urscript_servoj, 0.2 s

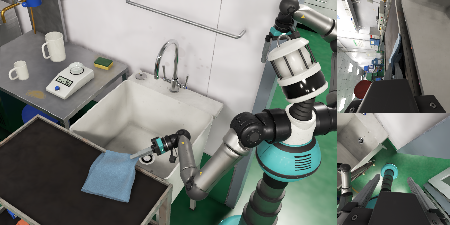R joints 123 26 -78 90 -58 115 -106, 334 -61 1287, 0 0 -100, 0 -100 0, 80. L joints -16 34 5 110 -40 -102 14, 235 545 925, -7 96 -27, 25 -25 -94, 5. Torso joints 292. Camera -708 677 2072, 70 -21 -68, -24 -97 4
servoj([2.1499, 0.4582, -1.3560, 1.5658, -1.0039, 2.0004, -1.8474]) # right
rq_move(0) # right
servoj([-0.2790, 0.5984, 0.0818, 1.9156, -0.7008, -1.7772, 0.2375]) # left
rq_move(238) # left
set_torso([0.292])

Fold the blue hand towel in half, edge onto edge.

servoj([-0.3450, 0.6047, 0.1971, 2.0697, -0.6042, -1.7806, 0.2040]) # left
rq_move(254) # left
